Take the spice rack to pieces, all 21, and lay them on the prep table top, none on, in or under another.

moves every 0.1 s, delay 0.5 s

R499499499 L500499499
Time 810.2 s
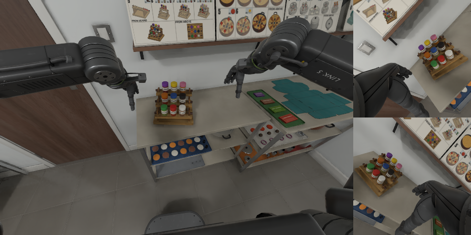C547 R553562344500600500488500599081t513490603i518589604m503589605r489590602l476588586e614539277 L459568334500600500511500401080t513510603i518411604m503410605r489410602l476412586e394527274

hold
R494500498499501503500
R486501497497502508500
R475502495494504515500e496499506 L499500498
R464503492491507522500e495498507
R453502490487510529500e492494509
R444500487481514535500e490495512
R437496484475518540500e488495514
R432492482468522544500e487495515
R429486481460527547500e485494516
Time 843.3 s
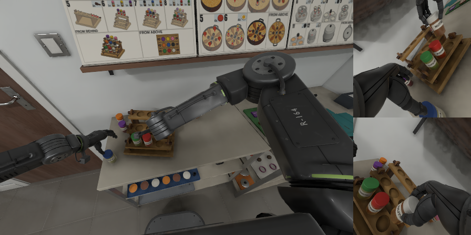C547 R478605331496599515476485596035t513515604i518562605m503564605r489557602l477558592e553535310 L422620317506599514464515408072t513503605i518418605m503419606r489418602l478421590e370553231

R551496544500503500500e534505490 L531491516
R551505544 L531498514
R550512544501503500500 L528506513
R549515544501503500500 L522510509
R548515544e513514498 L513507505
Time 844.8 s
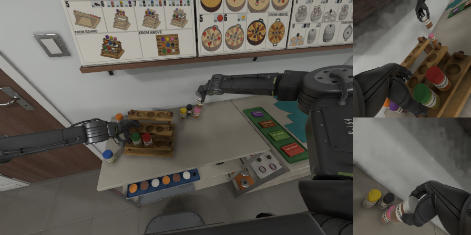C547 R537606385498599514486485598035t513515604i518562605m504564605r489557602l477558592e587539302 L447617330505599514466515407072t513503605i518418605m503419606r489418602l476418589e379553259

R504560501
R500547500
R498529500
R498514499
hold
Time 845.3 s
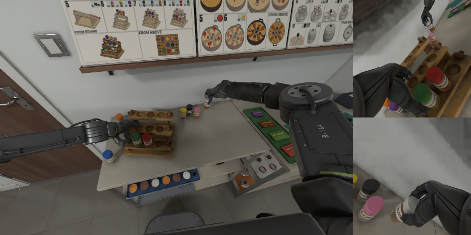C547 R551622397498599515488485598035t513514604i518562605m503563605r490556602l477558592e584551304 L447618330505599514466515407072t513503605i518418605m503419606r489418602l476418589e379553259

hold
hold
hold
hold
R499499498
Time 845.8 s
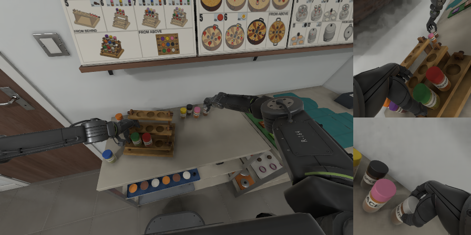C547 R551637398498599515488485598035t513514604i518561605m503563605r490556602l477558592e579563306 L447617330505599514466515407072t513503605i518418605m503419606r489418602l476418589e379553259

R499499497
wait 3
R499500498t500514498i499492499m500495499r500499500 L500510499t500498500i500504500m500502499r501503500l500502501
R499501498t500505500i500497500m500498500 L500521500t500492500i500510500m500507499r501509500l500507503
Rt500499500i500501500m500501500r500501500l500501500 L500525500t500489500i500513500m500512500r500513500l500511503
R498498498t500499500i500501500m500501500r500501500l500502500 L500520500t500489500i500513500m500512500r500512500l500511502
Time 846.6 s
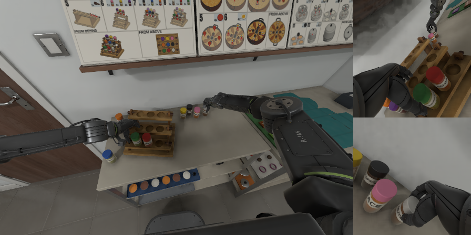C547 R551637398498599515488485598035t513514604i518561605m503563605r490556602l477558592e578563306 L447617330505599514466515407072t513503605i518418605m503419606r489418602l476418589e379553259

R494480496t500498500i500502500m500502500r500502500l500503500 L501512500t500489500i500513500m500512500r500512500l500511500
R488461492t500498500i500502500m500502500r500503500l500503500 Lt500490500i500510500m500511500r500510500l500511500
R474455480500499500500t500495500i500506500m500506500r500507500l500507500 Lt500490500i500505500m500505500r500505500l500504500
R462462467t500490500i500512500m500511500r500518500l500517499e514471496 L500496498t500502500i500499500m500505500r500504500l500504500
R453471460500498500500t500486500i499516500m500515500r500518501l499520497 L499476499t501495499i500504499m501500499r500504500l500503500
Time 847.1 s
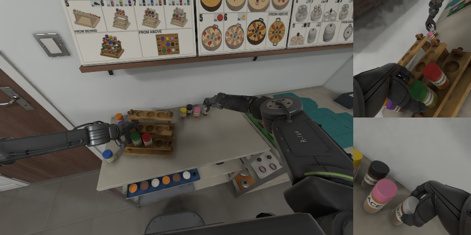C547 R551638398498599515488485598037t513513604i518562606m503564605r490556602l477558592e578563306 L446622330505599514466515407057t513496605i518427605m503426605r490426602l476424591e379556260

R450476458500498500500r500515500l500515497 L497454500500499500500t501488498i500509499m501502499r500503500
R449478457499497500500t500494500r500509499 L490440505500495500500i500508499
R448477456 L481440510500491500500t501488498
R447476456499497500500e490486504 L467452518500485500500t501487498i499509498m500503499
R445475456e485485506 L456467524500481500500t502485497i499510498e497485492
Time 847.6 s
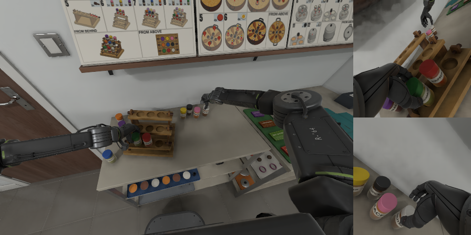C547 R544626393498599515488485598050t513507604i518569606m503571605r490565603l476568592e583555305 L447625330505599514466515407038t512488605i518436606m503438605r490439602l476437592e379557261

R444475456500497500500e479484508 L448486528500478500500t502484497i499511498
R443474456e475486509 L446499530500477501500t502482496i500514497m500506499r500502500l501502500
R445475456499497500500e472486509 L447511530501476501500t501482497r500503500l501503500
R447477456e469487509 L449519529501476501500
R447483455499497500500e465489509 L451525529501477501500
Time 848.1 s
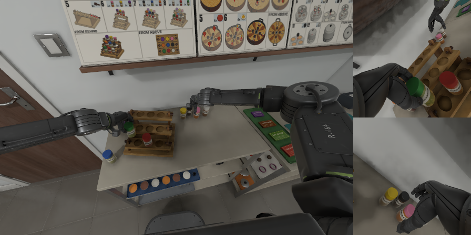C547 R522616376498599515485485598072t513497604i517581606m503582605r490582602l476582589e584549304 L441605333504599515474515405036t512487604i518437606m504438605r490442602l476440592e377549256

R447490455e461493509 L453529528500479501500
R447501456500497500500e455499509 L461539524500482501500
R448511457e449497507 L471550517501485501500
R449520458500498500500e444501505 L484560507501490501500
R450526458500498500500e444511503 L494563499
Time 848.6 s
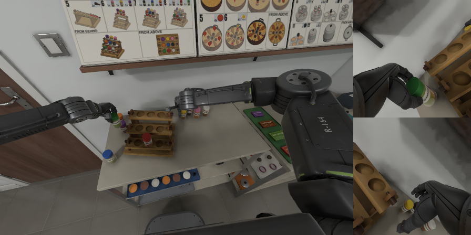C547 R500606358497599515481484597072t513497605i517581606m503582605r490582602l476582589e575543308 L419605346500599515506515401035t513487604i518438605m503439605r490445602l477443592e377548256

R452530460e445519500 L499553496
R457531465500498501500e451524498 L501540496
R471523476500498501500 L501523498
R485513487
Lt503481496
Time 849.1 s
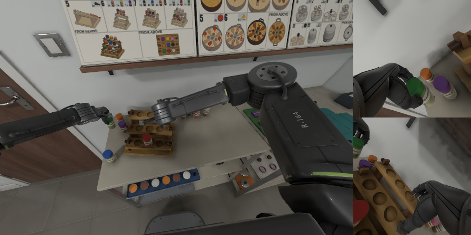C547 R478607341497599515478485596072t513497605i517581606m503582605r490582602l476582589e556541311 L404622355496599514530514406035t512487605i518438605m503440605r490445602l477443592e381554263

hold
hold
hold
hold
hold
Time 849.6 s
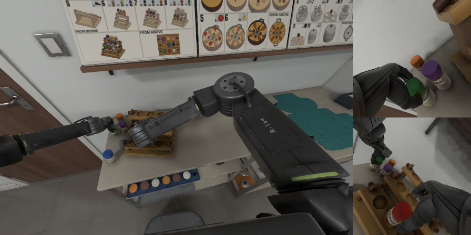C547 R462618329497599515476485596072t513497605i517581606m503582605r490582602l476582589e539548311 L403638354495599514531515406035t512487605i518438605m503440605r490445602l477443592e384562266

R503499500
R503499501
hold
hold
hold
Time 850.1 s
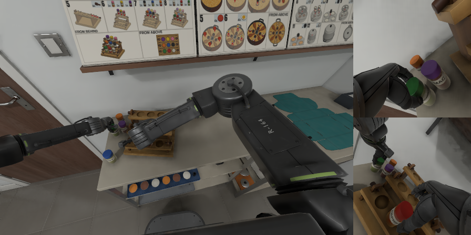C547 R461618328496599515476485596072t513497605i517581606m503582605r490582602l476582589e538548311 L403638354495599514531515406035t513487604i518438605m503440605r490445602l477443592e384562266

R501511499t500503500i500498500m500497500r500497500l501499501 L501501500t501486498i499510498m500504499
R501521499t500508500i500493500m500492500r500491500l501494503 Lt500495500i500503500m500501500
R501524499t500512500i500489500m500488500r500487500l501489503 L500501500t500501500i500499500m500499500r500499500l500499500
R501519500t500511500i500489500m500488500r500488500l500489502 L500499500t500501500i500499500m500499500r500498500l500498500
R501511500t500511500i500490500m500488500r500488500l500489501 L501488500t500502500i500498500m500498500r500497500l500497500
Rt500511500i500489500m500488500r500489500l500489500 L502474501500500499500t500502500i500498500m500497500r500497500l500497500
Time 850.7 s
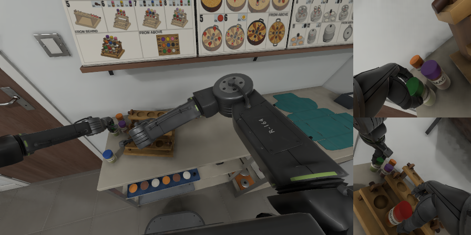C547 R462618329496599515476485596072t513497605i517581606m503582605r490582602l476582589e538548311 L403638354495599514531515406035t513487604i518438605m503440605r490445602l477443592e384562266

Rt500510500i500493500m500495500r500495500l500496500 L505464502500502497500t500505500i500495500m500493500r500493500l500493500
R501495498t500497500i500494500m501500500r500496500l500497500 L507462503499505495500t500509500i500490500m500488500r500482500l500483499
R502474498t500504499i500496499m501498499r500496500l500496500e503482500 L510467505499507492500t500512500i499486500m500485500r500482501l500482498e497489497
R503451499t501512498i500493499m500495499e505459499 L512473506498508491500t500510500i499488500m500487500r500485500l500486497e500484501
R506436505500498500500t502521496i500492498m500494498r500498500e511445497 L513477507498509490500r500490499
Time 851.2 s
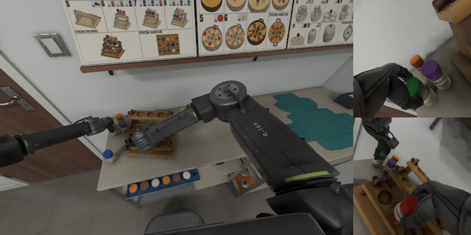C547 R462626329496599515476485596045t513510605i517568606m503567605r490567602l477569592e537554311 L403637355495599514531515406039t513489605i518436606m503438605r490443602l477441592e384562266

R509434513500495500500t501519496e520447496 L513478507498509490500r500494499l500496498
R519443526500491500500t501520496i499489498m500492498r500498500l500497500e538465498 L513478507498509489500
R529453538500488500500t501519496 L514478507499509489500
R534462548500486500500t501518496r500498500 L514478507499509489500
R535467553500484500500 L515478507498509490500
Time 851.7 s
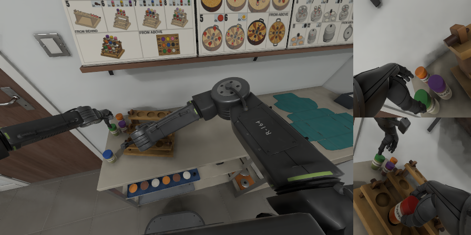C547 R462620329496599515476485596038t513512605i518562606m504563605r490558602l477560592e538549311 L406624356504599513526511404067t513501605i518421606m503422606r490424603l477422590e382556264

R535471555500483500500 L514478506498509490500
R536475555500483500500e536496494 L515479506498508490500
R538484556501483501500e529503496 L515480506499509489500
R539496556501484501500e522510498 L516481506499509489500
R536517551501485501500 L515486505499509489500
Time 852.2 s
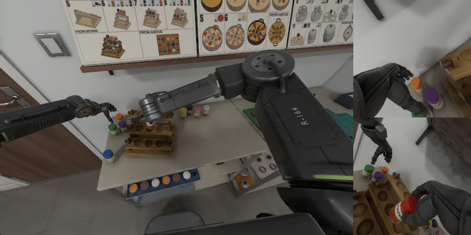C547 R470597340495599514464485592036t513514604i517563606m503562605r490555602l477557592e553533310 L412616360520598508514506401072t513504605i517418606m503418605r490418602l477418588e382551265

R531536544501488500500 L513491505498508490500
R523553534501490500500 L509496503499506493500
R515562526501493500500
R511567519501494500500e486548507
R510569516501495500500e484551504
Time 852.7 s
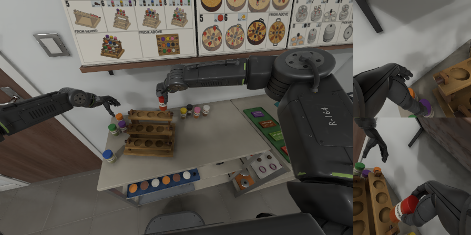C547 R484589364491599511443486581036t513514604i517563606m503562605r490555602l477556592e568533308 L418607362535594502502502400072t513504605i517418606m503418605r490418602l477418588e384551267

R510571515501495500500e480554501
R509570513501495500500
R507559508t500519496
R504544501
R502525497
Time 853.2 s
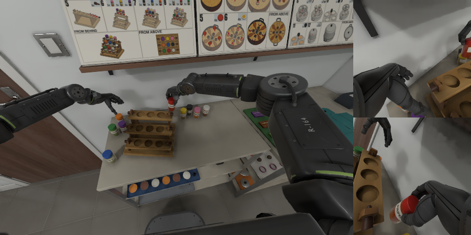C547 R493609379489599510432485572036t513514604i517563606m503562605r490555602l477556592e568549310 L421605364543590498494500400072t513504605i518418606m503418605r490418602l477418588e385554269

hold
R500503497
hold
R500500498
hold
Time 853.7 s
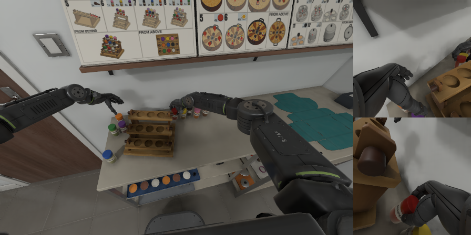C547 R496635384489599510428485568036t512514604i517563606m503562605r490555602l477556592e561569309 L421605364543590498495501400072t513504605i517418606m503418605r490418602l477418588e385554269

Rt500509499i500494499m501496499
R501500498t500499500i500499500m500499500
Ri500501500m500501500r500501500l500501500
R502500499t500499500i500502500m500502500r500502500l500502500
R502489498499501500500t500499500i500503500m500503500r500503500l500503500
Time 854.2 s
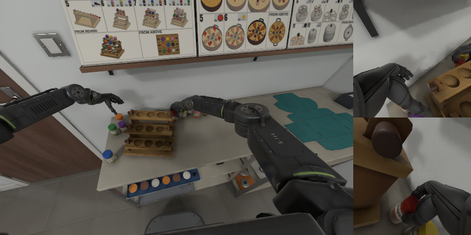C547 R496638384489599511428485568036t512514604i517563606m503562605r490555602l477556592e560571309 L421605364543590498495501400072t513504605i517418606m503418605r490418602l477418588e385554269

R502470497498503502500t500498500i500503500m500503500r500504500l500504500
R503457493497508503500t500493500i500508500m500508500r500513500l500513500
R506458486496513506500t500489500i500512500m500512500r500519500l499520498e523457503
R509466480494516508500t500487500i500514500m500514500r500517501l500520496e523457501
R510474477492518509500r500514500e521464499
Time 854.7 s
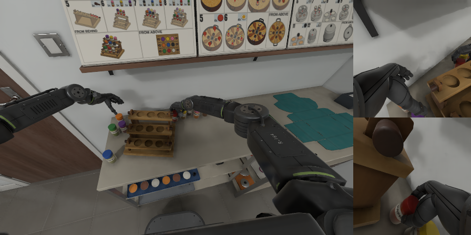C547 R497638384489599511428485568040t512512604i517564606m503564606r490556602l477557592e560571309 L421605364543590498495501400072t513504605i518418606m503418605r490418602l477418588e385554269

R510477477492519509500
R510477477492519509500
R510476477492519509500m501501500
R509475477492519509500
R508476477492520509500
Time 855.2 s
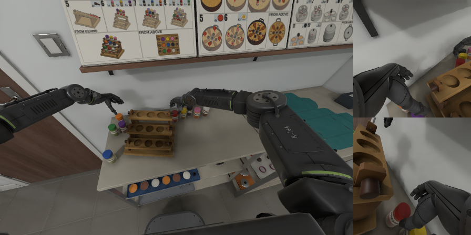C547 R498625381485598508438484576063t512501605i518577606m503577606r490575603l476578591e568558310 L421605364543590498495501400072t513504605i518418606m503418605r490418602l477418588e385554269

R508477478492520509500
R508478478492519509500
R507479478492519509500
R507482477493519509500e513494493
R507487477493519509500e511497494
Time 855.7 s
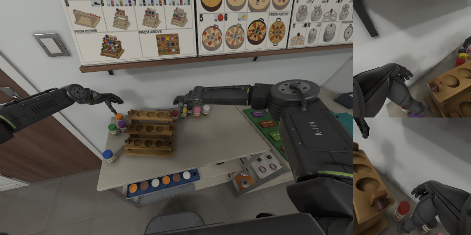C547 R501615372474596503463487592073t512496604i518582606m503582606r490582602l477583588e578550307 L421605364543590498494501400072t513504605i517418606m503418605r490418602l477418588e385554269

R506493481494516507500e509499495
R504497488e504502498
Re500502500
hold
hold
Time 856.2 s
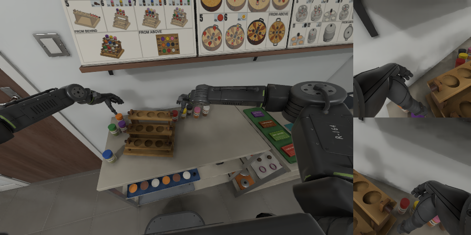C547 R504606363462592502491494599073t512496604i518582606m504582606r490582602l477583588e587548303 L421605364543590498495501400072t513504605i518418606m503418605r490418602l477418588e385554269

hold
hold
hold
R500500498
R500500497
